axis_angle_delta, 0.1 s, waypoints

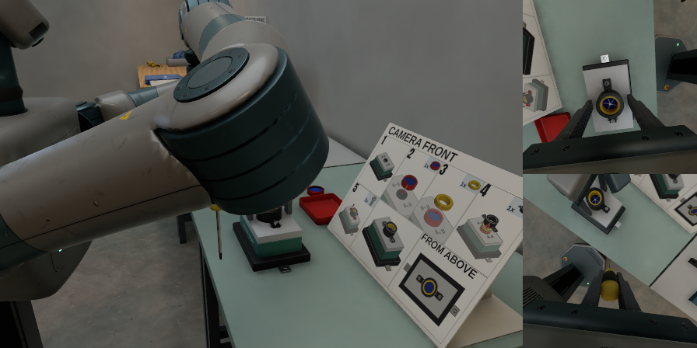R 397 -44 238, 0 0 -100, 68 -74 0, 29. L 497 156 91, 1 0 -100, -97 -26 -1, 82. Base. Camera 449 -659 511, 3 93 -37, 100 -4 -1

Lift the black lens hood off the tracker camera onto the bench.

right position: 0.1 -0.1 0.0; rotation: -0.03 0.00 -1.00 0.8; gripper: 2.0
left position: 0.0 0.0 0.1; rotation: -0.08 0.99 0.09 0.4; gripper: 4.9
base: 0.0 0.0 0.0
